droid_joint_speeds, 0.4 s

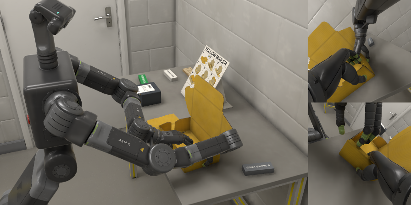R joints 56 19 -44 44 85 -89 -95, 532 -156 817, -1 6 -100, -27 96 6, 3, tips 18 48 119, 21 67 125, 3 65 126, -14 62 124, -30 93 108. L joints 59 -4 -93 93 -2 -94 91, 437 -146 887, 38 -2 -93, -92 5 -38, 50, tips 15 -14 124, 21 -79 125, 4 -80 125, -13 -80 122, -28 -82 109. Torso joints 327. Base. Camera 20 -1186 1802, 24 82 -51, 95 -30 -3

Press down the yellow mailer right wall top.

[0.00, 0.00, 0.00, 0.00, 0.00, 0.00, 0.00, 1.00, 0.000, 0.000, 0.000, 0.000, 0.000, 0.000, 0.000, 0.000, 0.000, 0.000, 0.000, 0.000, 0.000, 0.000, 0.000, -0.01, 0.00, -0.01, -0.01, -0.01, 0.02, 0.01, 0.47, 0.000, 0.000, 0.000, 0.000, 0.000, 0.000, 0.000, 0.000, 0.000, 0.000, 0.000, 0.000, 0.000, 0.000, 0.000, 0.000, 0.000, 0.000, 0.000]
